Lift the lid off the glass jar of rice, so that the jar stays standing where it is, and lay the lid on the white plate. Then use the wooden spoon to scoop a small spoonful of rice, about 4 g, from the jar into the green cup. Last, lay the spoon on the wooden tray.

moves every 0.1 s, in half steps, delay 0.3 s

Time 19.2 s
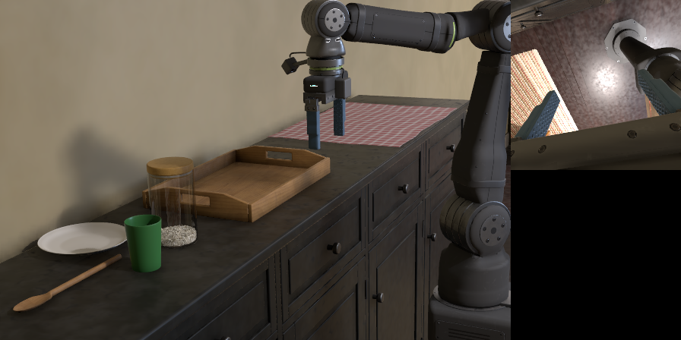C515 R529591626500600500548500588110

hold
R487502507500498500500
R468504516500494500500
R440506529500490500500
R414508542500486500500
R395510555500484500500
R388512559500482500500
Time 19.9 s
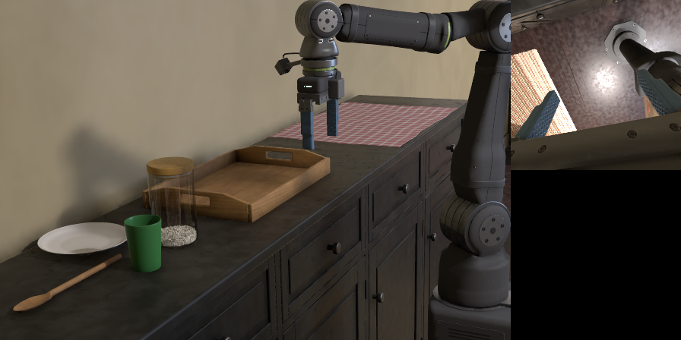C515 R525592628500600500545500589110

R385512558501482501500
R383512560501482501500
R385512558501482501500
R383514560501482501500
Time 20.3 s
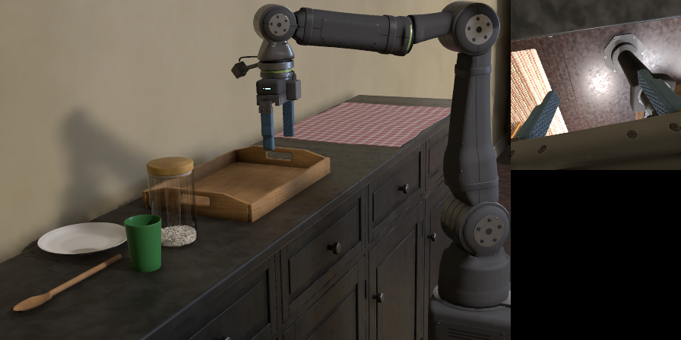C515 R503594639501600499535500594110

R386512557501482501500
R385512558501482501500
R386512557500482500500
R395512552500484500500
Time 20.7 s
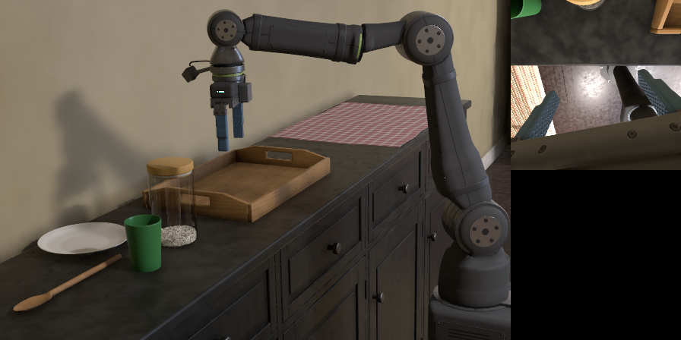C515 R482596650500600500524500597110

R412510544501486501500
R437508532500490503500
R464502517500494503500
R484502507
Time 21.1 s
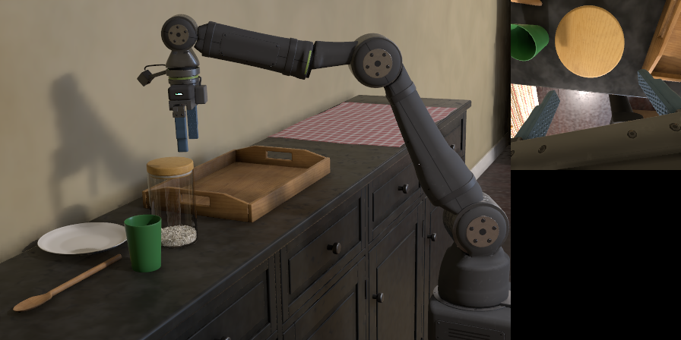C515 R456598663501600500510500600110

hold
hold
hold
R497506497501500510500
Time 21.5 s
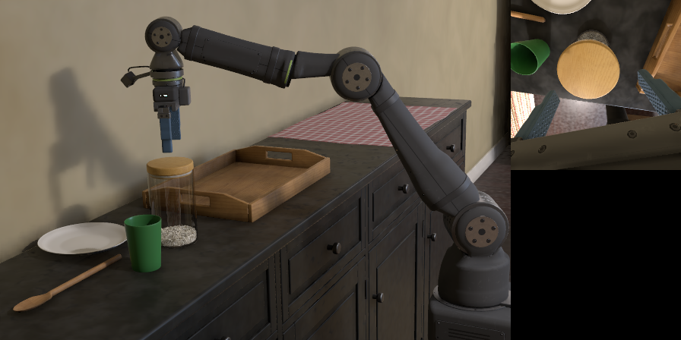C515 R450599666500600500506500600110

R496514493501500521500
R493518490502500531500
R490524490503500535500
R493528490502500534500
R497530494502500531500
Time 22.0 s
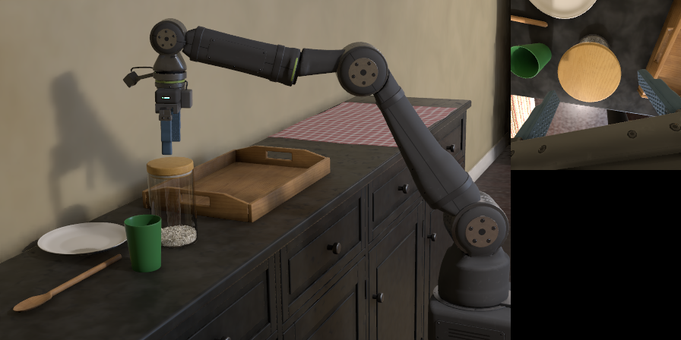C515 R449600666493600500506500600110

R497530497502500523500
R499526499501500516500
R499518501500500508500
R501506501
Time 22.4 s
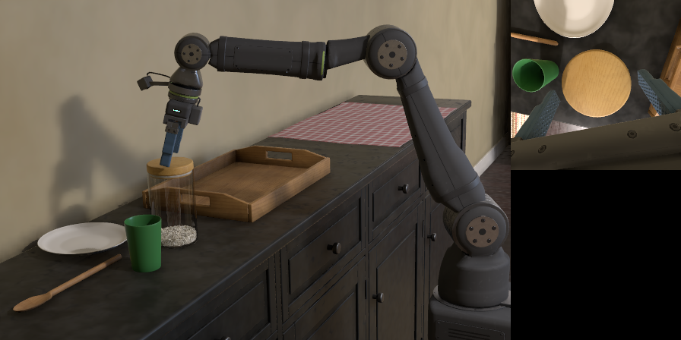C515 R448606664470595502506500600110

hold
R500500500500500500475
hold
hold
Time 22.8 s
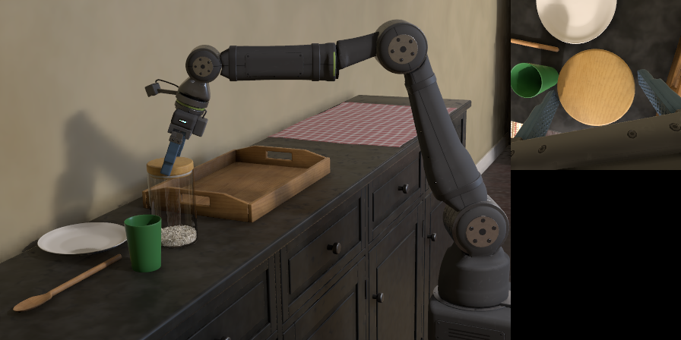C515 R448610664463593502506500600110

hold
hold
hold
hold
hold
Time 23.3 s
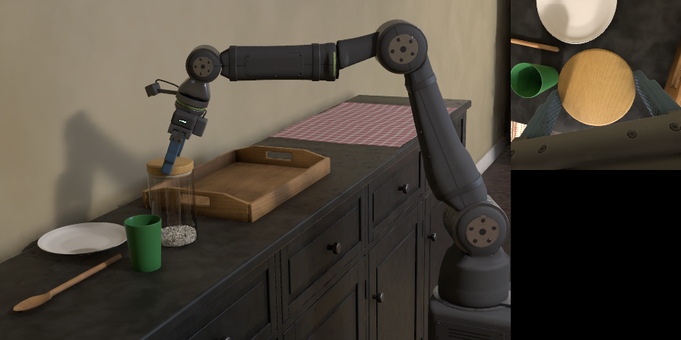C515 R448610664463593502506500600098

R500482500
R496466501
R475458499500504500500
R445466500500508500500
R404480497500514500500
R378496496501518501500
R373532496501520501500
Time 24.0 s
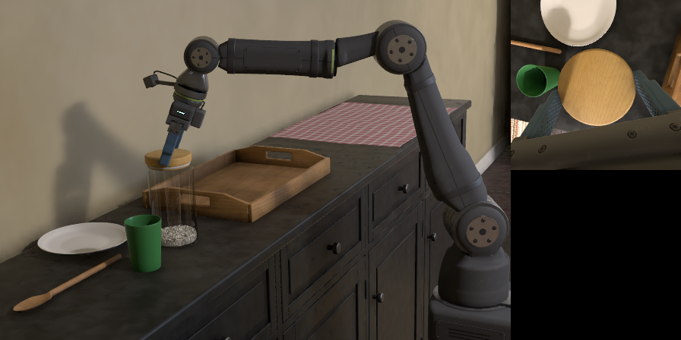C515 R446604664463593502507500600098

R387562496501518501500
R405592498499514501500
R417608499499512501500
R424614500501512501500
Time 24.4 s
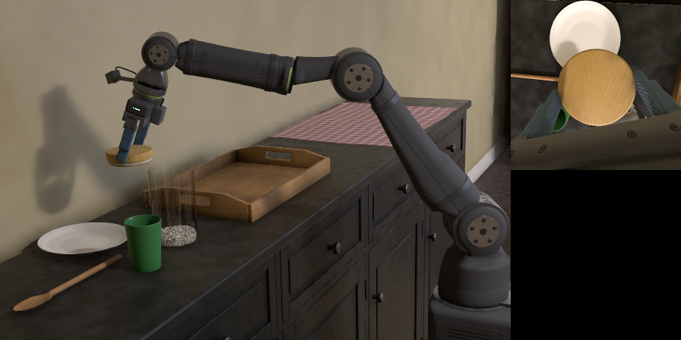C515 R424604663464593507519500598098

R429610498501512501500
R452584498
R472560499499504501500
R492524500
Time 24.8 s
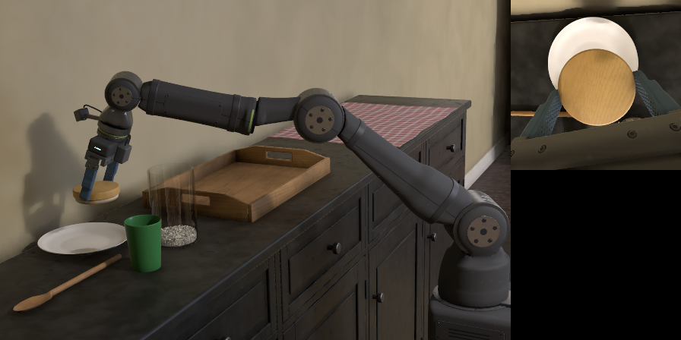C515 R405625663465593511528500596098

R497510500500500500500
hold
hold
R500514500
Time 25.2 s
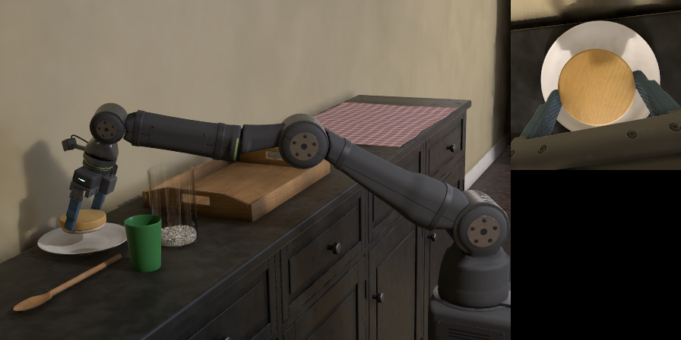C515 R398638663464593512532500595098

R499530499
R499536499
R499530499
R500524500
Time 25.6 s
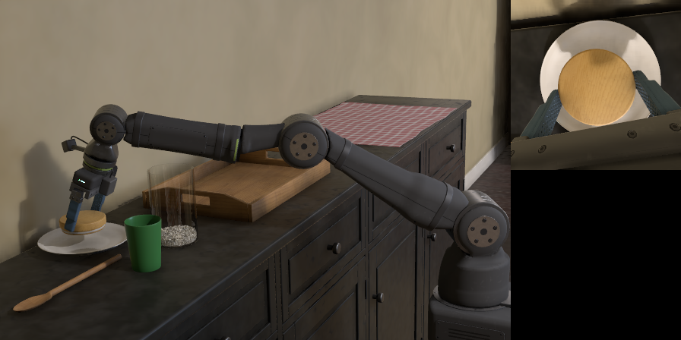C515 R398639663464593512532500595098

R500518500500500500514
R500508500
hold
hold
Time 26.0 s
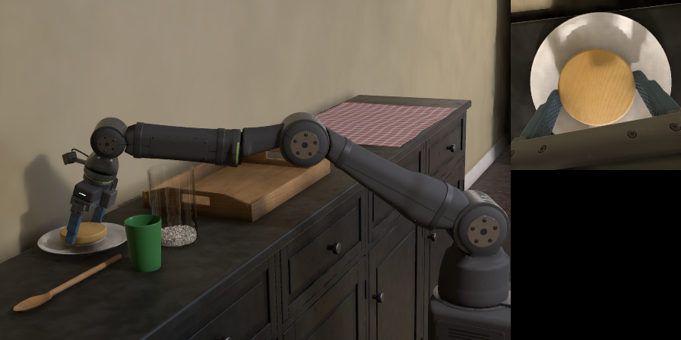C515 R398645662464593512532500595098

hold
hold
hold
hold
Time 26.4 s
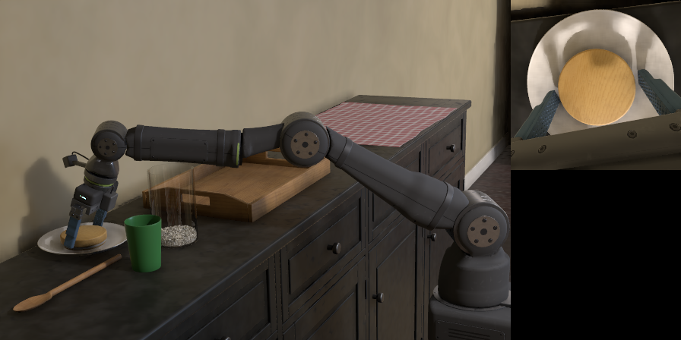C515 R398647662464593512532500595110

R500482500
R503460497500498500500
R512442478499488499500
R526440454499476496484
R536442430499462493500
R544452418500450492464
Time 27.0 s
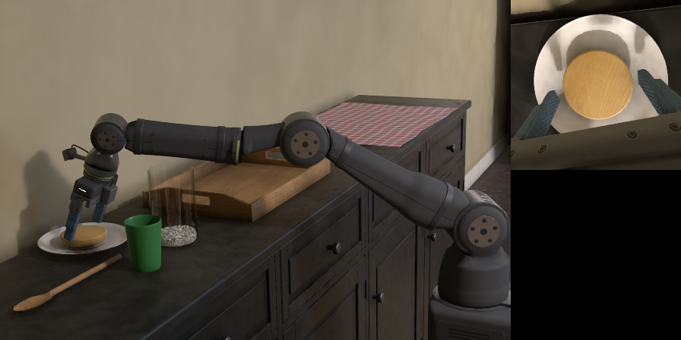C515 R399642662464593511531500595110

R544464421500446489500
R542470425500444489472
R542476428500442489500
R539478436500446492492
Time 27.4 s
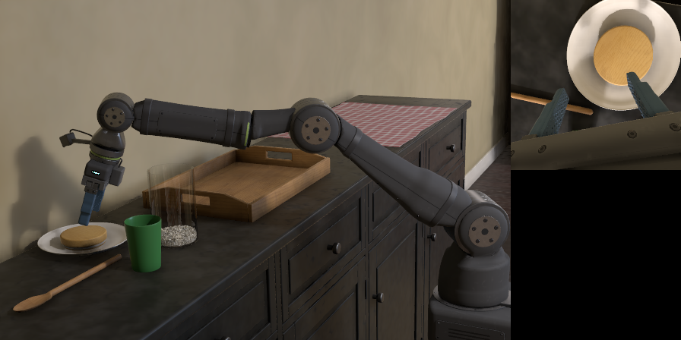C515 R406631647467594501502499600074

R530484447502458493500
R520488465502472496500
R511494482500486497500
hold
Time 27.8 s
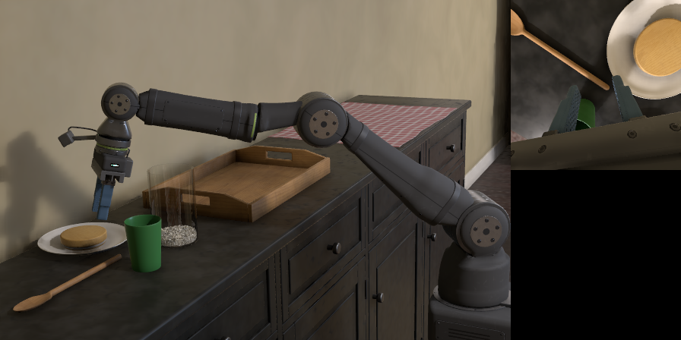C515 R415626633476597490463500593046

hold
R500500500500500500500
R500504500501500499503
R497522497503500494500
R492546494506500489496
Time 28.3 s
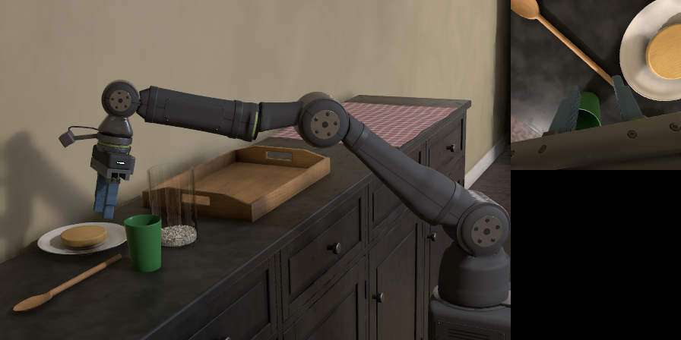C515 R417624630478597489454500589046

R489570494508500485500
R492578494509500483500
R494574497508500485500
R499554499505500490500
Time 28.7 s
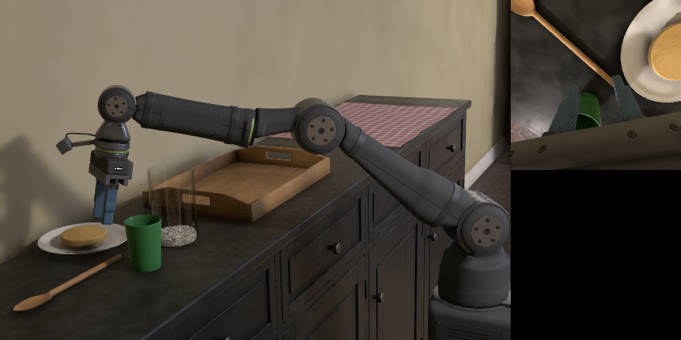C515 R416629629482598491454500589049

R501528501503500494500
R501510499
hold
hold
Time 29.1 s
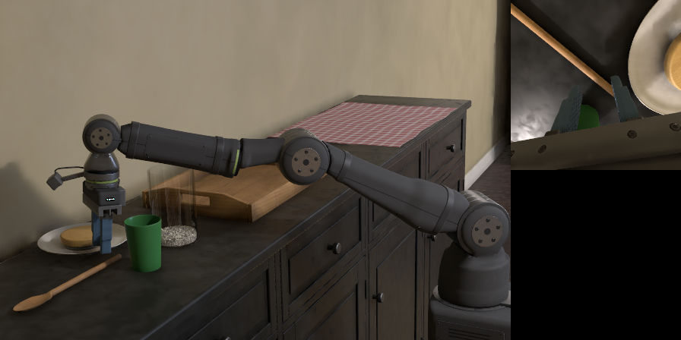C515 R415643628492600496454500589042

R500508500
R501518501500500497500
R501524501502500496500
R500528500
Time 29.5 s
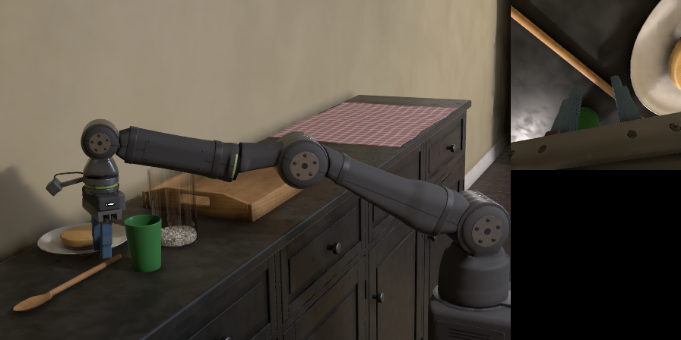C515 R415645628493600497454500589042

R501524499503500497500
R500520500
R499514499500500497500
R500504500
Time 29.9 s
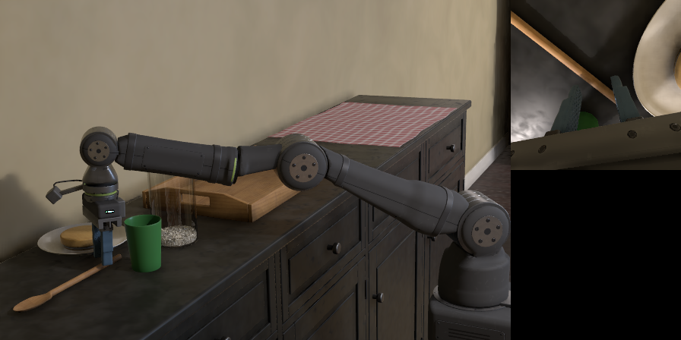C515 R415649628495600497454500589042

hold
R501498501500500500497
R500500500500500500496
R500500500500500500509
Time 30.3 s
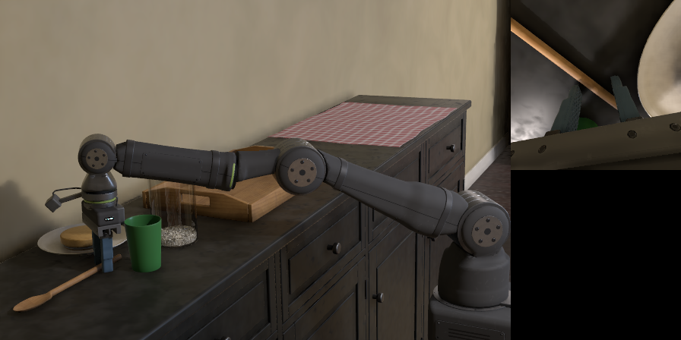C515 R415652628497600498454500589042

hold
R500500500500500500497
hold
hold
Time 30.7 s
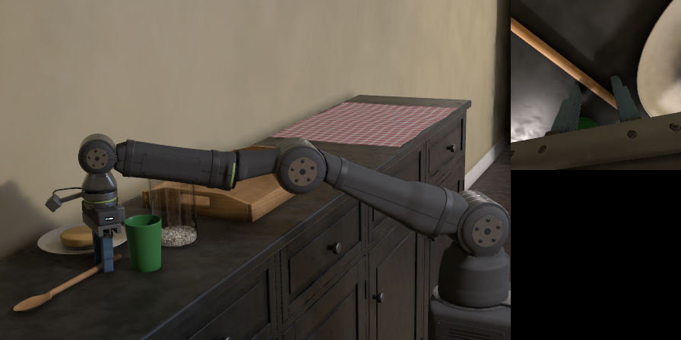C515 R415652628497600498454500589042

R500500500500500500497
hold
R500500500500500500497
hold
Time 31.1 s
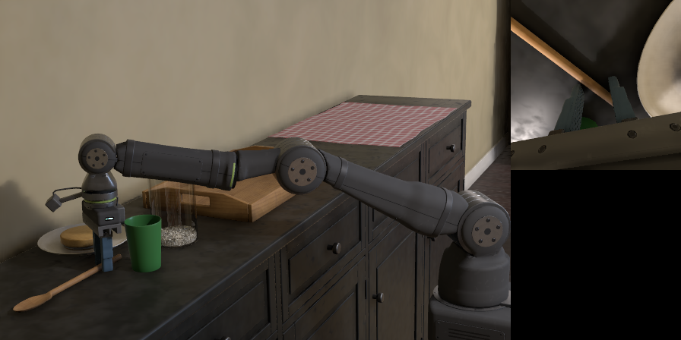C515 R415652628497600498454500589036

R500500500500500500497
hold
R500500500500500500497
hold
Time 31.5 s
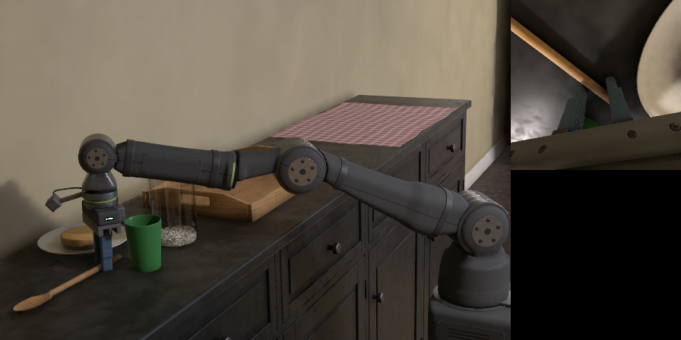C515 R415652628497600498454500589030

R500500500500500500497
hold
R500500500500500500497
hold
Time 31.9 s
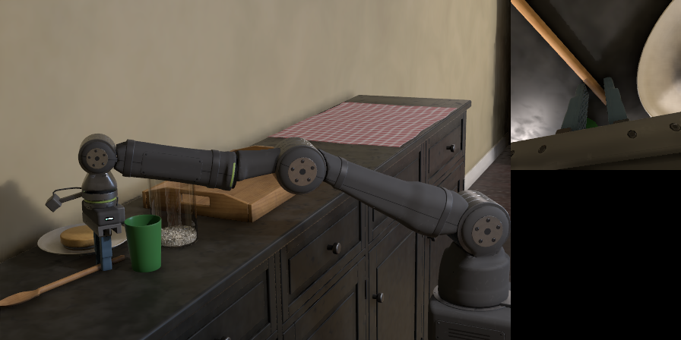C515 R415652628497600498454500589024

R500500500500500500497
hold
R500500500500500500497
hold
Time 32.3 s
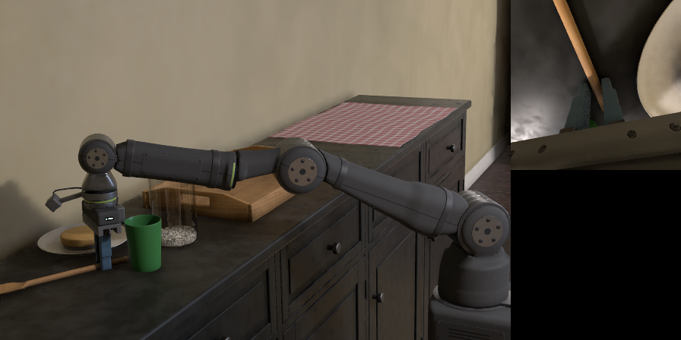C515 R415652628497600498454500589018

hold
R500500500500500500497
hold
hold
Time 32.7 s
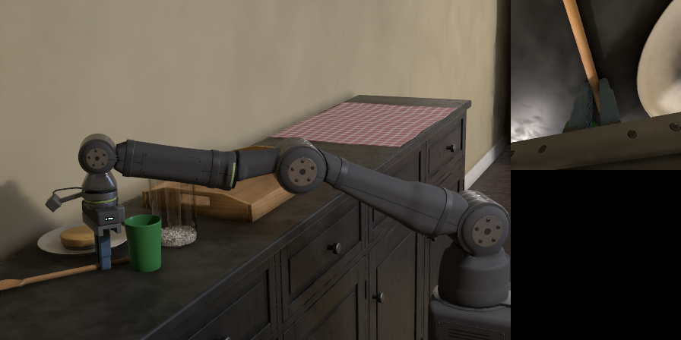C515 R415652628497600498454500589012

R500500500500500500496
R500500500500500500509
hold
hold
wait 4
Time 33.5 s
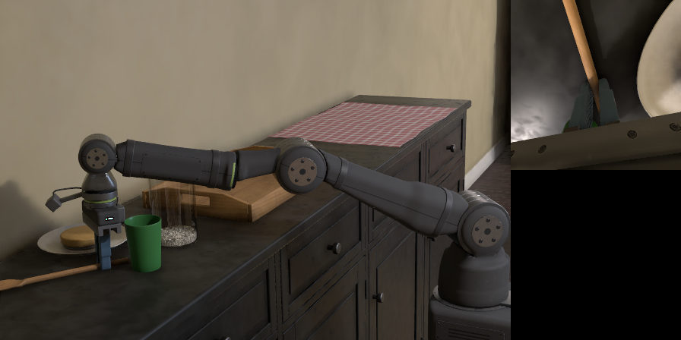C515 R415652628497600498454500589011

R500500500500500500490
hold
hold
hold
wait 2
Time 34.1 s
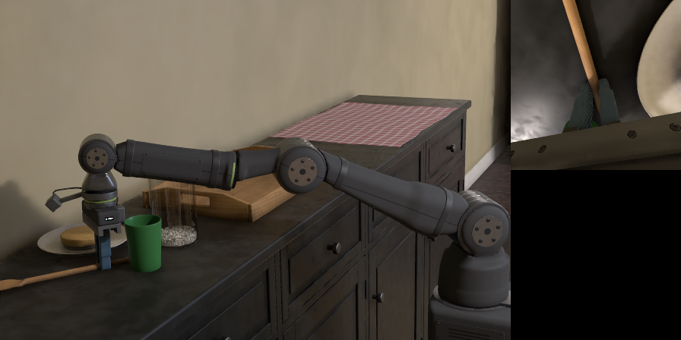C515 R415652628497600498454500589011

R499482501500500506500
R497466500497500511500
R499446501494500514500
R500438503493500512500
R503416506491500514500
R503406506491500517500
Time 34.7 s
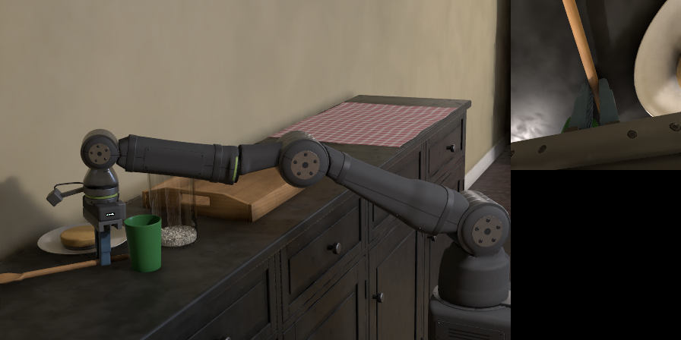C515 R415648628493600497454499589011

R501400507491500520500
R504402504489502518500
R518404502490512515500
R540406498493524510500
